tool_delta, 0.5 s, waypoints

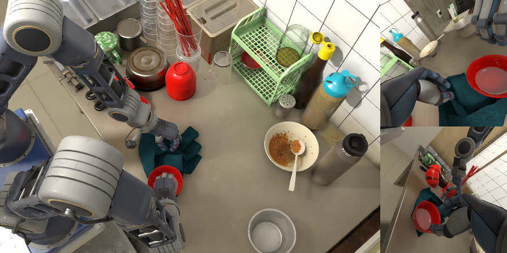R -70 963 271, -2 97 23, -5 -23 97, 36, tips 13 15 104, 18 64 105, 3 64 105, -10 65 102. L -60 1002 421, 1 98 -21, -100 0 -7, 9, tips 13 -28 105, 18 -50 105, 3 -50 105, -11 -50 102. Camera 1090, 1 90 44, 100 -1 0

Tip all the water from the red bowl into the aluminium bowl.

R500494528498501490501t500500500i500500500m500500500r500500500 L497498530500500501501t500500500i500500500m500500500r500500500
